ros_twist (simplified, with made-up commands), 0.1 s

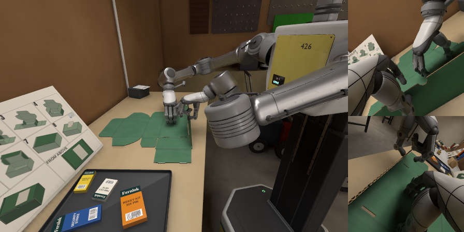R 521 -274 866, 1 3 -100, 15 99 3, 71, tips 12 8 134, 25 95 135, 6 95 134, -11 95 131. L 479 -157 919, 26 -6 -96, -94 22 -27, 14, tips 16 -29 123, 18 -73 123, 6 -47 80, -11 -43 72. Camera 636 527 1263, -14 -89 -43, -98 17 -4

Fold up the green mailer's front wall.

right_twist: {linear: {x: 0.000, y: 0.000, z: 0.000}, angular: {x: 0.00, y: 0.00, z: 0.00}}
right_gripper: {position: 0.069}
right_thumb: {thumb_x: 0.000, thumb_y: 0.000, thumb_z: 0.000}
right_index: {index_x: 0.000, index_y: 0.000, index_z: 0.000}
right_middle: {middle_x: 0.000, middle_y: 0.000, middle_z: 0.000}
right_ring: {ring_x: 0.000, ring_y: 0.000, ring_z: 0.000}
left_twist: {linear: {x: -0.063, y: 0.016, z: -0.016}, angular: {x: -0.03, y: -0.14, z: 0.00}}
left_gripper: {position: 0.014}
left_thumb: {thumb_x: 0.000, thumb_y: 0.000, thumb_z: 0.000}
left_index: {index_x: 0.000, index_y: 0.000, index_z: 0.000}
left_middle: {middle_x: 0.000, middle_y: 0.000, middle_z: 0.000}
left_ring: {ring_x: 0.000, ring_y: 0.000, ring_z: 0.000}
